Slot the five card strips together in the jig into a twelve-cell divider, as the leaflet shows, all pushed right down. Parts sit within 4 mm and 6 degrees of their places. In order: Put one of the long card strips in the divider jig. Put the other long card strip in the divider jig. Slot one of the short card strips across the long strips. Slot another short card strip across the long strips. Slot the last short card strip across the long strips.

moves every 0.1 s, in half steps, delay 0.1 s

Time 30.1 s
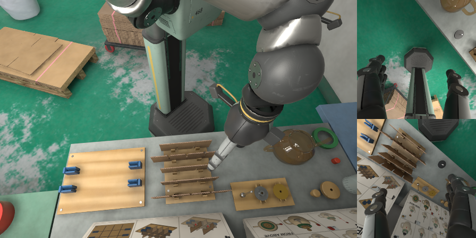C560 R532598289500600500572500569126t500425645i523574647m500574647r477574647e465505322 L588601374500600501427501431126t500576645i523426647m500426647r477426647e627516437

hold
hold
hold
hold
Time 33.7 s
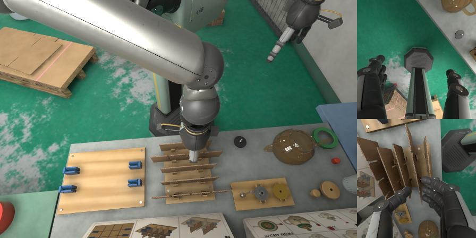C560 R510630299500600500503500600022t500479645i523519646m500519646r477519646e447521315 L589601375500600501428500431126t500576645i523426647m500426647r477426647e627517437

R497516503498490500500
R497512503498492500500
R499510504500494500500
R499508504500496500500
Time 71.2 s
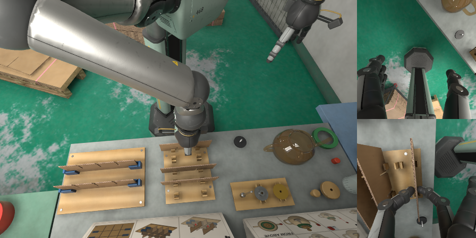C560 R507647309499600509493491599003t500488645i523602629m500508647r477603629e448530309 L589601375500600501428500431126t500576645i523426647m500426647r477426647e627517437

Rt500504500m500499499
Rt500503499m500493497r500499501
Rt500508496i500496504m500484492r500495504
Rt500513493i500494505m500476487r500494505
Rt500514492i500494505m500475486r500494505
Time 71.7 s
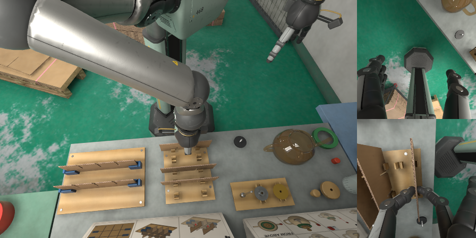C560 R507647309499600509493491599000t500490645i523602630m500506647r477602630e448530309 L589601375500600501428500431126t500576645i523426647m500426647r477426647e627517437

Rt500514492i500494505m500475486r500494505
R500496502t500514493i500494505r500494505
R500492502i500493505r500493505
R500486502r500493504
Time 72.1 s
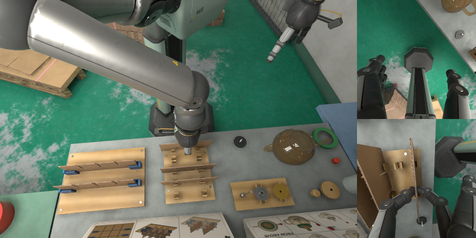C560 R507647309499600509493491599000t500491644i523595636m500505647r477594636e448530309 L589601375500600501428500431126t500576645i523426647m500426647r477426647e627517437

R500480502r500493504
R500476502i500496503r500493504
R499472504i500495503r500493504
R499472504i500496502r500493504
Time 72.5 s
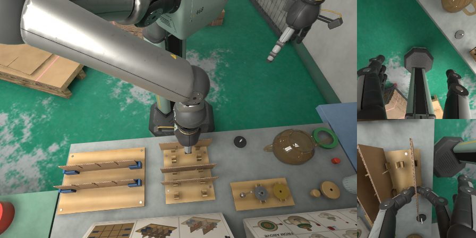C560 R507644309499600509493491599000t500491644i523589640m500505647r477586641e446529311 L589601375500600501428500431126t500576645i523426647m500426647r477426647e627517437

R500474502i500499500
R500480502i500499501r500497501
R500484502i500496502
R499490504i500497501r500499500
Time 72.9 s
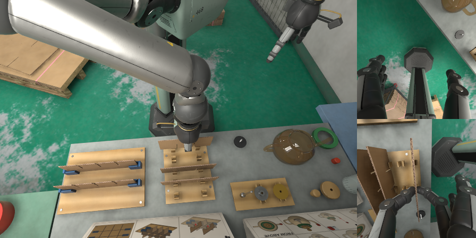C560 R507639309499600509493491599000t500491644i523586642m500505647r477579645e444526313 L589601375500600501428500431126t500576645i523426647m500426647r477426647e627517437

Ri500501499r500499500
Ri500499500
Ri500497501
hold
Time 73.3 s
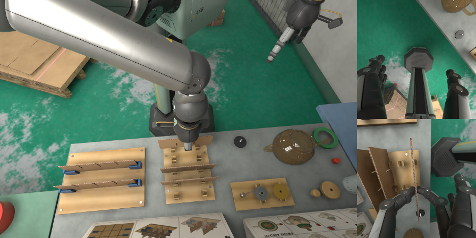C560 R506638309499600509493491599000t500491644i523583643m500505647r477577645e444526313 L589601375500600501428500431126t500576645i523426647m500426647r477426647e627517437

R502496502i500496501m500476487
hold
R500494502
R500490502
R500486502
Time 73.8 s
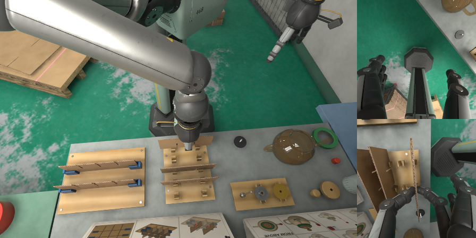C560 R507637309499600509493491599000t500491644i523577645m500505647r477577645e444526313 L589601375500600501428500431126t500576645i523426647m500426647r477426647e627517437

R499486504
R499484504
R502480502
R502476502
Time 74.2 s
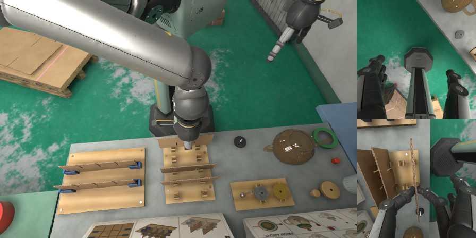C560 R506634309499600509493491599000t500491644i523577645m500505647r477577645e443525314 L589601375500600501428500431126t500576645i523426647m500426647r477426647e627517437

R499474504
R499474504
R500472502500504500500
R498470502500510500500
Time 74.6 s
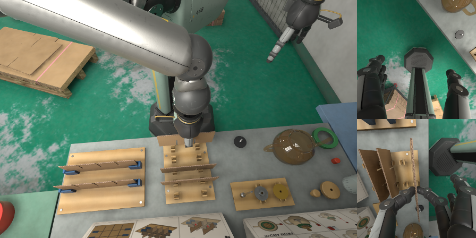C560 R507629309499600509493491599000t500491644i523577645m500505647r477577645e442523316 L589601375500600501428500431126t500576645i523426647m500426647r477426647e627517437

R496470501500516500500
R488468499500520500500
R478468497500522500500
R467472493500524500500
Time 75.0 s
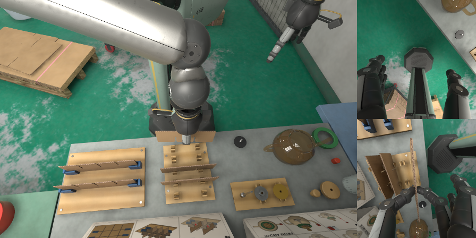C560 R505623309501600509504491600000t500491644i523577645m500505647r477577645e437522319 L589601375500600501428500431126t500576645i523426647m500426647r477426647e627517437

R454476486500526500500
R443482481500528500500e456502533
R436490482500528502500e466480544
R434494481500530502500e468480544
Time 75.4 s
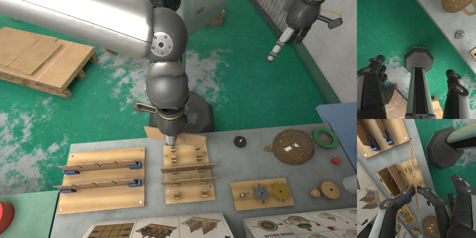C560 R496618306503600509524490597000t500491644i523577645m500505647r477577645e427525325 L588601374500600501428500431126t500576645i523426647m500426647r477426647e627517437

R433498479500532502500e465496537
R431498477500532500500e466504535
R429500478500534500500
R429498478500534502500
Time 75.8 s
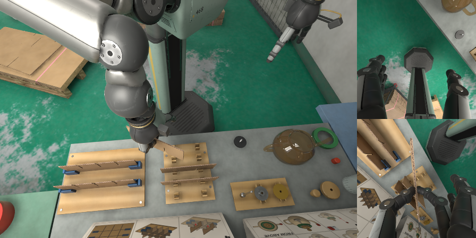C560 R481618300505600508546490588000t500491644i523577645m500505647r477577645e418523335 L589601375500600501428500431126t500576645i523426647m500426647r477426647e627517437

R429498478500534502500
R433498481500534502500
R434496481500534502500
R435496479500534502500
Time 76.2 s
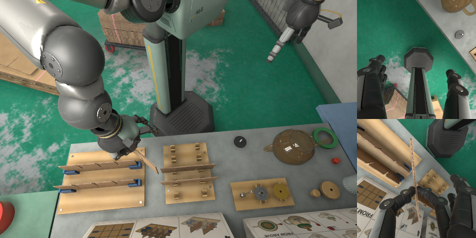C560 R466618295507600507567490573000t500491644i523577645m500505647r477577645e412523343 L588601375500600501428500431126t500576645i523426647m500426647r477426647e628517437

R437498480498534502500
R438498482498534500500
R440498483500532500500
R444498484500530502500
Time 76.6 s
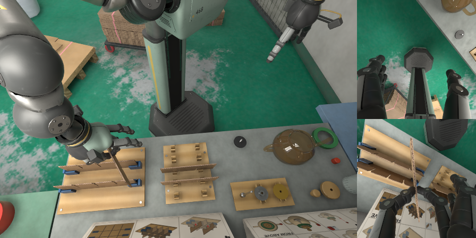C560 R451618290508600505584490553000t500491644i523577645m500505647r477577645e409522349 L589601375500600501428500431126t500576645i523426647m500426647r477426647e628517437

R448498484500530502500
R452498485500528500500
R454500486500528500500
R463506490498526502500
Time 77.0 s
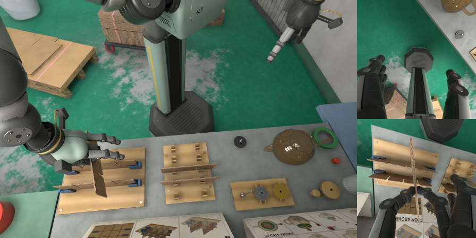C560 R440618286509600503594490533000t500491644i523577645m500505647r477577645e408522351 L589601375500600501428500431126t500576645i523426647m500426647r477426647e628517437

R475512494498524502500
R486514499500522500500
R494514501500518500500
R498512502500514502500
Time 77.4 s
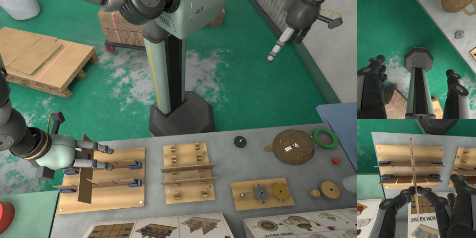C560 R434620284510600501598490515000t500491644i523577645m500505647r477577645e406524352 L588601375500600501428500431126t500576645i523426647m500426647r477426647e628517437

R500508502500508500500
R499506504500504500500
R499504504
R502500502
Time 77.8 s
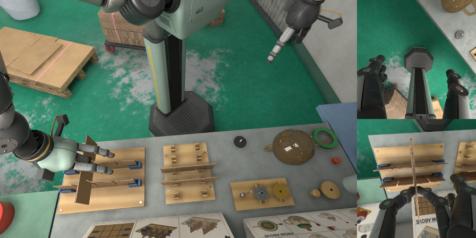C560 R433623284509600501599491507000t500491644i523577645m500505647r477577645e406526352 L589601375500600501428500431126t500576645i523426647m500426647r477426647e628517437

hold
hold
hold
R499500504498500498500
R499504504
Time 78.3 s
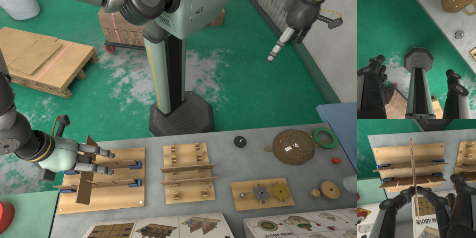C560 R433623284509600501599491507000t500491644i523577645m500505647r477577645e406526351 L589601375500600501428500431126t500576645i523426647m500426647r477426647e628517437

R497506503501500496500
R497508503
R498506502500502498500
R500504502500502498500
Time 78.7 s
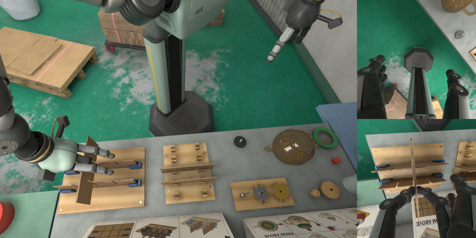C560 R433625284511599501599488507000t500491644i523577645m500505647r477577645e405527352 L588601375500600501428500431126t500576645i523426647m500426647r477426647e628517437

R499504504500500498500
R499506504
R499508504
R502508502
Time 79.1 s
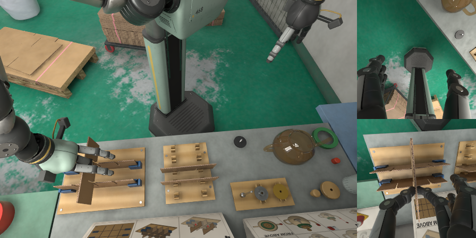C560 R433627284513599501599487507000t500491644i523577645m500505647r477577645e405528351 L589601375500600501428500431126t500576645i523426647m500426647r477426647e628517437

R502506502
R499506504
R499508504
R501508504
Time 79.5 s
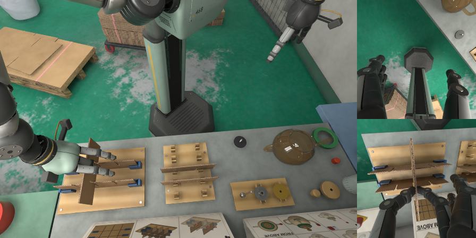C560 R433629284513599501599487507000t500491644i523577645m500505647r477577645e405529351 L589601375500600501428500431126t500576645i523426647m500426647r477426647e628517437

R502508502
R500508502
R500510502
R502510502
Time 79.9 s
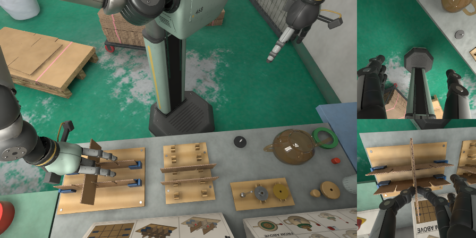C560 R433631284513599501599487507000t500491644i523577645m500505647r477577645e405529350 L589601375500600501428500431126t500576645i523426647m500426647r477426647e628517437

R499510504
R499510504
hold
hold
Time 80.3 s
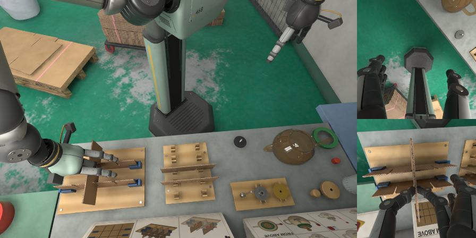C560 R433634284513599501599487507000t500491644i523577645m500505647r477577645e404531349 L589601375500600501428500431126t500576645i523426647m500426647r477426647e628517437

hold
R500502502
R500506502
R500510502
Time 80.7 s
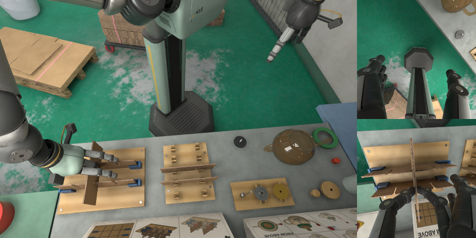C560 R433635284513599501599487507000t500491644i523577645m500505647r477577645e404531349 L589601375500600501428500431126t500576645i523426647m500426647r477426647e628517437

R500510502
R502508502
R501508504
R499510504
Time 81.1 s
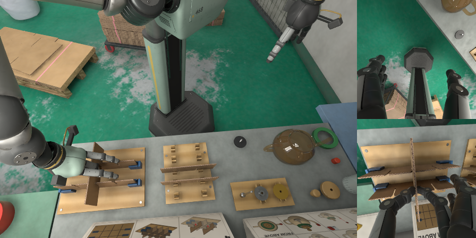C560 R433637284513599501599487507000t500491644i523577645m500505647r477577645e404532348 L588601375500600501428500431126t500576645i523426647m500426647r477426647e628517437

R500510502
R500508502
R499510504498500498500
R499512504499500496500
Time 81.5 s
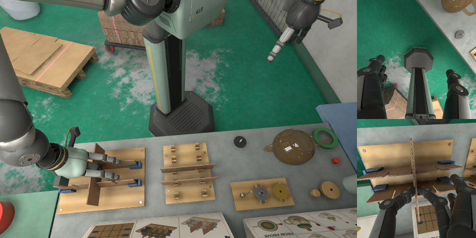C560 R433640284513599501599487507000t500491644i523577645m500505647r477577645e404533347 L589601375500600501428500431126t500576645i523426647m500426647r477426647e628517437

R499514504501500494500
R500514502502500492500
R500514502499500494500
R500512502499500494500
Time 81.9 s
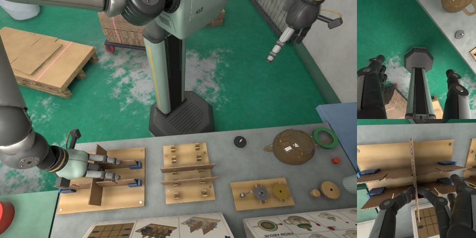C560 R433643284518598502598482506000t500491644i523577645m500505647r477577645e403535347 L588601375500600501428500431126t500576645i523426647m500426647r477426647e628517437

R499510504499500494500
R500508502
R500506502
R500506502
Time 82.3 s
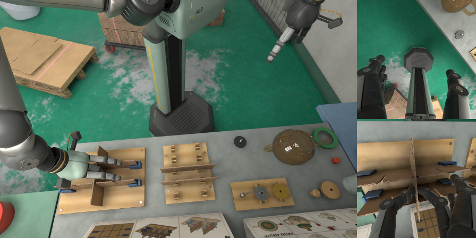C560 R433646284521598501598479507000t500491644i523577645m500505647r477577645e403536347 L588601375500600501428500431126t500576645i523426647m500426647r477426647e628517437

R499504504
R499502504500500498500
R501504504
hold
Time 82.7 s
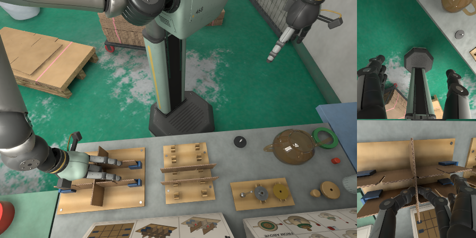C560 R433647284522598501597478507000t500491644i523577645m500505647r477578645e403536347 L589601375500600501428500431126t500576645i523426647m500426647r477426647e628517437

hold
Rt500511495m500482491
Rt500504498m500494497
Rt500499500m500500501
Rm500501500
Rt500499500
Rt500499500m500500499
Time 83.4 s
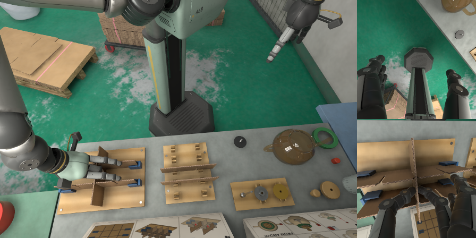C560 R433647284522598502597478507000t500490644i523577645m500508648r477578645e403537347 L588601375500600501428500431126t500576645i523426647m500426647r477426647e628517437

R500498502t500496500i500503499m500503499r500503499
Rt500491500i500510495m500509499r500510495
Rt500490500i500513493m500510499r500517491
Rt500494501i500514492m500507500r500516490
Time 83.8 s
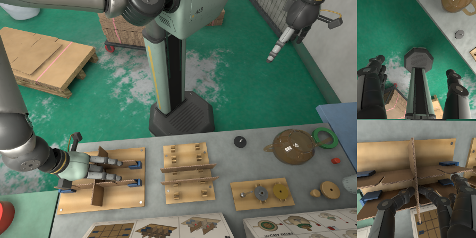C560 R433647284522598502597478507007t500486644i523581643m500511647r477581644e403537347 L589601375500600501428500431126t500576645i523426647m500426647r477426647e628517437

Rt500498501i500511493m500502500r500513491
Ri500509493r500509493
Rt500501500i500508494r500506495
Rr500503497
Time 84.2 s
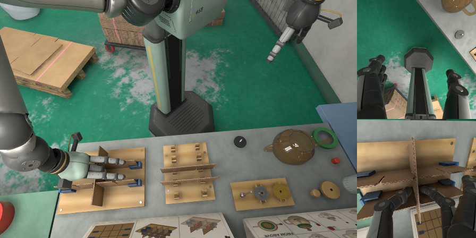C560 R433647284522598502597478507019t500481645i523595635m500517646r477599632e403537347 L589601375500600501428500431126t500576645i523426647m500426647r477426647e628517437

Rt500501500i500505497r500501499
Rr500503497
hold
hold
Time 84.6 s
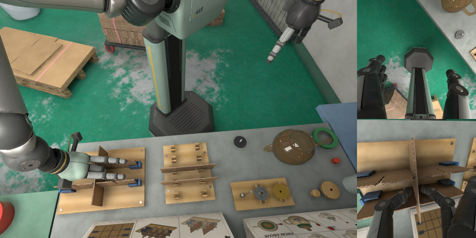C560 R433647284522598502597478507017t500481645i523603629m500516646r477600632e403537347 L589601375500600501428500431126t500576645i523426647m500426647r477426647e628517437

R502496502i500502498
R502494502i500502498
R499492504
R499492504
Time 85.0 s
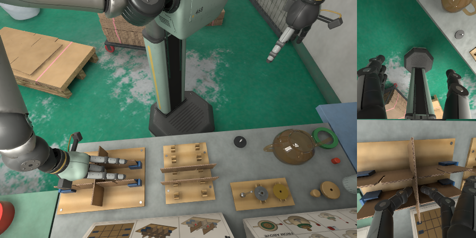C560 R433647284522598502597478507017t500482645i523601631m500516646r477600632e403537347 L589601375500600501428500431126t500576645i523426647m500426647r477426647e628517437

R500488502
R500486502
R499484504
R499482504
